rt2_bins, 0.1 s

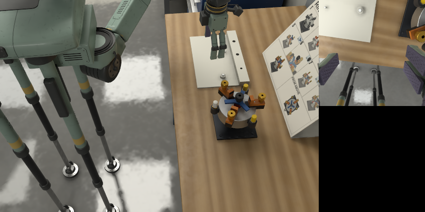R 611 1 223, 0 0 -100, 13 -99 0, 101. Base. Camera 409 -854 1009, 1 61 -79, 100 -6 -4

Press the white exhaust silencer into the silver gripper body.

0 129 134 128 128 128 128 0 128 128 128
